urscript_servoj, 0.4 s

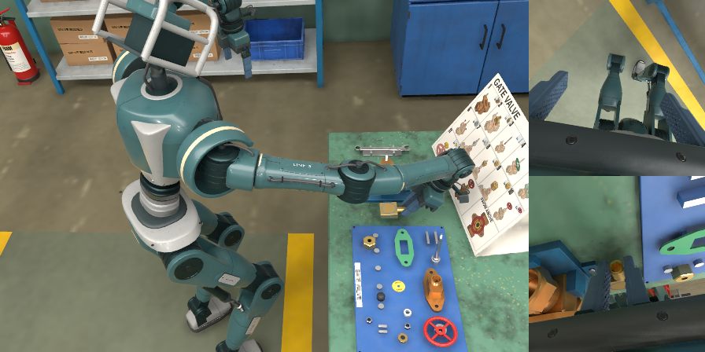R joints 76 39 -91 32 -72 105 29, 492 -401 33, -43 32 -84, -59 -80 0, 17. L joints 110 48 -78 126 -63 103 -98, 314 161 287, 0 0 -100, 0 -100 0, 110. Torso joints 373. Base. Camera -250 -1054 1196, 31 62 -72, 84 -53 -9
servoj([1.3351, 0.6873, -1.5884, 0.5644, -1.2536, 1.8245, 0.5103]) # right
rq_move(215) # right
servoj([1.9208, 0.8375, -1.3684, 2.1974, -1.1006, 1.7939, -1.7023]) # left
rq_move(0) # left
set_torso([0.373])
set_base([0.000, 0.000, 0.0000])

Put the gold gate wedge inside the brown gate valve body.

servoj([1.3800, 0.7789, -1.5864, 0.7553, -1.2717, 1.7874, 0.6157]) # right
rq_move(255) # right
servoj([1.9209, 0.8390, -1.3679, 2.1992, -1.1003, 1.7935, -1.7019]) # left
set_base([0.000, 0.000, -0.0002])
